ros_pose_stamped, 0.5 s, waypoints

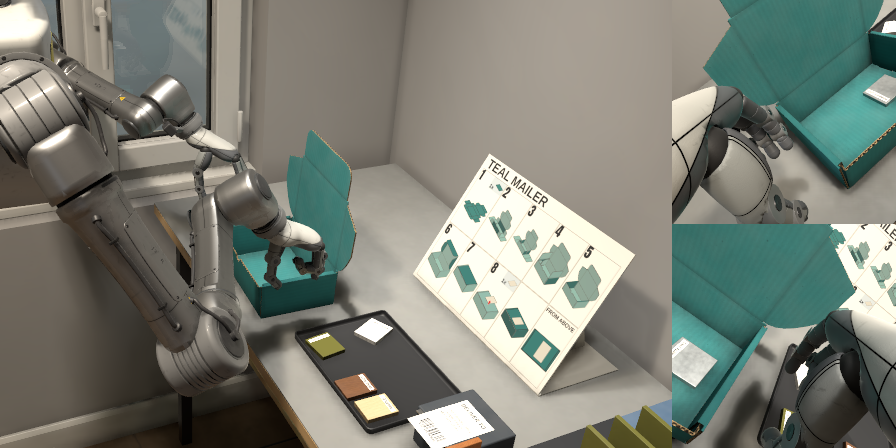R 531 -90 850, 2 0 -100, 100 3 2, 40, tips 13 12 128, 16 89 130, 7 47 80, -11 44 71. L 492 240 863, -5 -17 -98, -97 26 0, 53, tips 13 -16 134, 25 -85 136, 6 -86 135, -11 -86 131. Base. Camera -51 -1369 1775, 40 77 -50, 91 -42 8
right_pose: {position: {x: 0.5308, y: -0.0900, z: 0.8501}, orientation: {x: 0.698, y: 0.716, z: 0.008, w: 0.007}}
right_gripper: {position: 0.0398}
right_thumb: {thumb_x: 0.0128, thumb_y: 0.0121, thumb_z: 0.1283}
right_index: {index_x: 0.0160, index_y: 0.0890, index_z: 0.1297}
right_middle: {middle_x: 0.0066, middle_y: 0.0472, middle_z: 0.0801}
right_ring: {ring_x: -0.0113, ring_y: 0.0440, ring_z: 0.0711}
left_pose: {position: {x: 0.4917, y: 0.2396, z: 0.8634}, orientation: {x: 0.606, y: -0.790, z: 0.054, w: 0.070}}
left_gripper: {position: 0.0531}
left_thumb: {thumb_x: 0.0129, thumb_y: -0.0161, thumb_z: 0.1341}
left_index: {index_x: 0.0250, index_y: -0.0852, index_z: 0.1358}
left_middle: {middle_x: 0.0064, middle_y: -0.0855, middle_z: 0.1354}
left_ring: {ring_x: -0.0110, ring_y: -0.0857, ring_z: 0.1311}
base: {forward: 0.0000, left: 0.0000, turn_left: 0.000}

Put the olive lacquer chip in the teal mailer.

right_pose: {position: {x: 0.5605, y: -0.1716, z: 0.8283}, orientation: {x: 0.648, y: 0.762, z: 0.007, w: 0.004}}
right_gripper: {position: 0.0393}
right_thumb: {thumb_x: 0.0127, thumb_y: 0.0127, thumb_z: 0.1282}
right_index: {index_x: 0.0158, index_y: 0.0893, index_z: 0.1295}
right_middle: {middle_x: 0.0066, middle_y: 0.0472, middle_z: 0.0796}
right_ring: {ring_x: -0.0113, ring_y: 0.0440, ring_z: 0.0704}
left_pose: {position: {x: 0.4917, y: 0.2393, z: 0.8631}, orientation: {x: 0.606, y: -0.790, z: 0.054, w: 0.070}}
left_gripper: {position: 0.0529}
left_thumb: {thumb_x: 0.0131, thumb_y: -0.0166, thumb_z: 0.1341}
left_index: {index_x: 0.0250, index_y: -0.0850, index_z: 0.1358}
left_middle: {middle_x: 0.0063, middle_y: -0.0849, middle_z: 0.1353}
left_ring: {ring_x: -0.0110, ring_y: -0.0854, ring_z: 0.1311}
base: {forward: -0.0001, left: -0.0001, turn_left: 0.000}
